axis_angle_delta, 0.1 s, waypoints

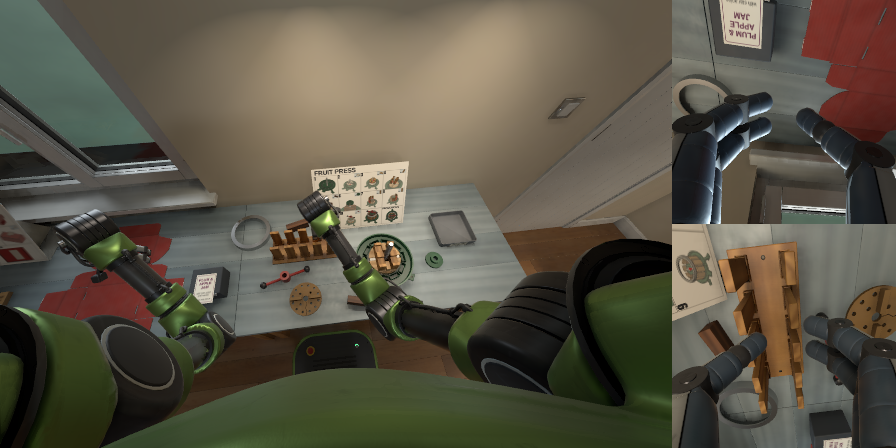R 529 21 204, -6 1 -100, -100 -1 6, 31, tips 0 -23 146, 12 24 147, -12 25 147. L 417 566 314, 18 1 -98, -7 100 0, 20, tips 0 19 146, 12 -18 147, -12 -17 146. Base. Head -6 59. Camera 101 -5 950, 51 -5 -86, -10 -99 0

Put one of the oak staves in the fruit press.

right position: 3.5 8.7 -0.6; rotation: 1.00 0.08 0.05 15.2; gripper: 2.0; thumb: 0.0 0.5 -0.1; index: 0.0 -0.6 -0.1; middle: 0.0 -0.6 -0.1
left position: 0.1 0.0 0.1; thumb: 0.0 0.0 -0.1; index: 0.0 0.0 -0.1; middle: 0.0 0.0 0.0
base: 0.0 0.0 0.0
head: -0.2 0.1
